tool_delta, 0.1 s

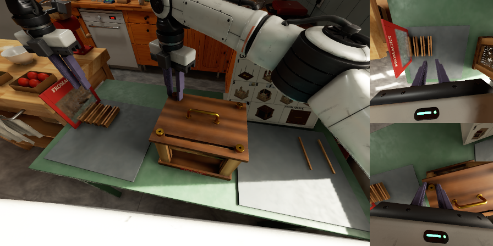R -35 330 383, 0 100 0, 81 0 -59, 34. L -365 303 401, 0 100 1, 99 0 -11, 27. Base. Head 6 53. Camera 540, 0 80 61, 100 0 0

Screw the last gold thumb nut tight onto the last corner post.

R501500499500500449500 L500500500 B500500500 E500500
